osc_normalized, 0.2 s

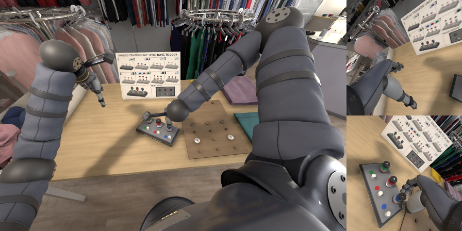R 444 -190 90, 0 0 -100, 95 -30 0, 18, tips 15 31 124, 23 65 125, 7 64 125, -9 40 59, -21 40 53. L 609 47 237, 0 0 -100, -100 0 0, 96, tips 15 12 123, 21 -106 124, 4 -106 125, -13 -107 122, -28 -104 102. Base. Camera 120 -37 545, 59 -32 -74, -47 -88 0

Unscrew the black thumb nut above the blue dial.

[0.001, -0.002, 0.001, -0.003, 0.003, 0.433, 0.93, 0.001, 0.008, -0.003, 0.003, -0.007, 0.000, -0.006, -0.008, 0.001, -0.006, 0.006, -0.008, -0.002, 0.006, -0.008, 0.000, 0.000, 0.000, 0.000, 0.000, 0.000, -1.00, 0.000, 0.000, 0.000, 0.000, 0.000, 0.000, 0.000, 0.000, 0.000, 0.000, 0.000, 0.000, 0.000, 0.000, 0.000, 0.000, 0.000, 0.000]
